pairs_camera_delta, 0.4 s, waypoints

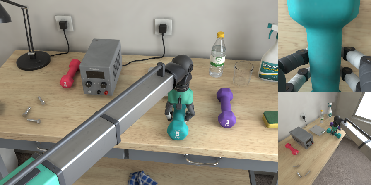R 156 99 1296, 3 79 61, -99 -6 13, 21, tips 18 -19 144, 18 18 145, -18 18 145, -18 -17 145. Camera 895, -3 -79 -61

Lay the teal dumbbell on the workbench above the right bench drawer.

position x=-1 y=-3 z=-3 rotation rx=+0.0 ry=+0.0 rz=+0.0 grip=-15 thumb thumb_x=+0 thumb_y=+29 thumb_z=-15 index index_x=+0 index_y=-42 index_z=-27 middle middle_x=+0 middle_y=-42 middle_z=-27 ring ring_x=+0 ring_y=+40 ring_z=-26
